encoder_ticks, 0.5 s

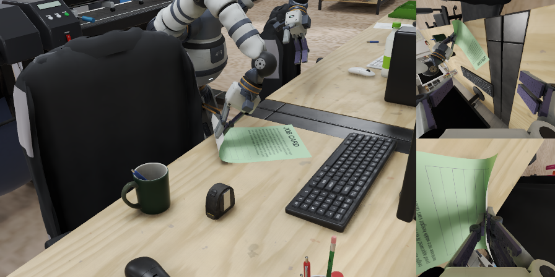R joints 139 14 -5 81 -31 -69 -126, 367 -411 47, -41 -33 -85, -65 -55 53, 1. L joints 150 30 46 117 -39 -15 47, 403 -17 181, 28 -69 -66, 12 71 -69, 120. Torso joints 428. Camera 982 -1301 594, -53 71 -46, 81 58 -4
3633,2208,1987,2973,1690,1257,613,1,3752,2394,2576,3379,1605,1874,2582,120,428

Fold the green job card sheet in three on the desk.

3639,2216,1983,2982,1647,1286,560,0,3752,2393,2576,3378,1605,1874,2582,120,428
